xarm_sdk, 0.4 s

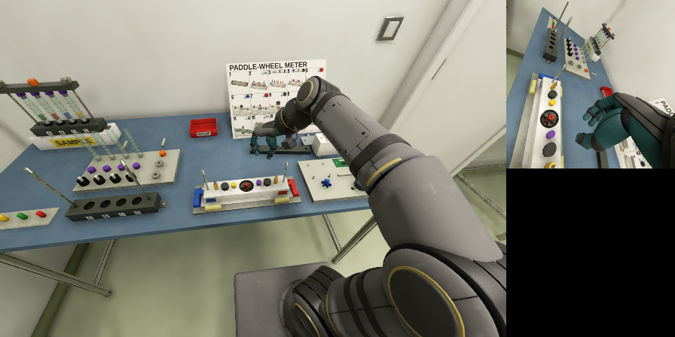R 403 74 173, 0 0 -100, 68 73 0, 22, tips 13 22 105, 20 57 106, 5 57 105. Base. Head -7 47. Camera 18 149 530, 68 -8 -73, -12 -99 0
arm.set_servo_cartesian([402.7, 73.5, 172.5, -179.9, 0.3, 136.9])
arm.set_gripper_position(230)
arm.move_thumb(12.9, 22.2, 104.6)
arm.move_index(20.2, 56.7, 105.6)
arm.move_middle(5.2, 56.5, 105.4)
base.move(0.0, 0.0, 0.0)
head.move(-6.8, 47.1)

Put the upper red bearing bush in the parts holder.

arm.set_servo_cartesian([392.0, 128.7, 112.0, -180.3, 0.1, 138.8])
arm.set_gripper_position(232)
arm.move_thumb(13.0, 21.9, 104.6)
arm.move_index(20.5, 56.6, 106.0)
arm.move_middle(5.2, 56.5, 105.7)
base.move(0.0, -0.1, 0.0)
